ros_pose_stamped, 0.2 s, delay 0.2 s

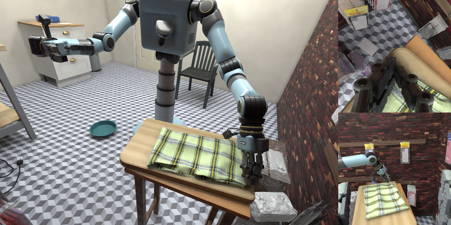R 654 20 1041, 0 100 9, 100 0 -1, 104. L 599 640 750, 44 29 -85, 76 -63 18, 0. Camera 996 544 1174, -75 -38 -54, -49 87 7
right_pose: {position: {x: 0.6538, y: 0.0200, z: 1.0411}, orientation: {x: -0.480, y: -0.476, z: -0.520, w: 0.522}}
right_gripper: {position: 0.1040}
left_pose: {position: {x: 0.5995, y: 0.6398, z: 0.7501}, orientation: {x: -0.860, y: -0.429, z: -0.274, w: 0.032}}
left_gripper: {position: 0.0000}

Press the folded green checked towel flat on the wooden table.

right_pose: {position: {x: 0.6537, y: 0.0203, z: 1.0412}, orientation: {x: -0.480, y: -0.476, z: -0.520, w: 0.522}}
left_pose: {position: {x: 0.5934, y: 0.6384, z: 0.7499}, orientation: {x: -0.861, y: -0.429, z: -0.273, w: 0.031}}
